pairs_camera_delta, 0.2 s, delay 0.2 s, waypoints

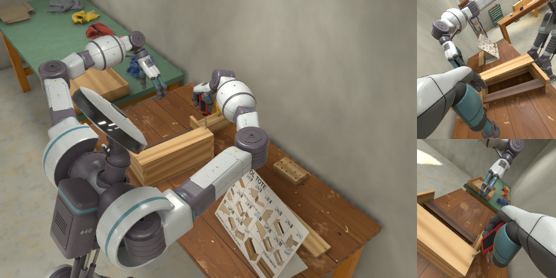R -27 -146 1986, 1 72 69, -65 -52 55, 32, tips 1 31 150, 31 78 153, 8 89 155. L -279 -241 2084, 2 76 65, -74 -43 52, 103, tips 21 4 153, 30 -119 155, 6 -120 154. Base. Camera 1500, -1 -75 -66

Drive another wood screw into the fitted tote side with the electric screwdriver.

R: position x=+2 y=+9 z=+9 rotation rx=-0.4 ry=+0.2 rz=+1.1 grip=-16 thumb thumb_x=+24 thumb_y=+46 thumb_z=-17 index index_x=-2 index_y=-24 index_z=-10 middle middle_x=-1 middle_y=-20 middle_z=-7 | L: position x=+1 y=+1 z=+3 rotation rx=+0.2 ry=-0.5 rz=-0.2 grip=+1 thumb thumb_x=+0 thumb_y=+0 thumb_z=+0 middle middle_x=+0 middle_y=+0 middle_z=+0 | base forward=+0 left=-1 turn_left=+0.0
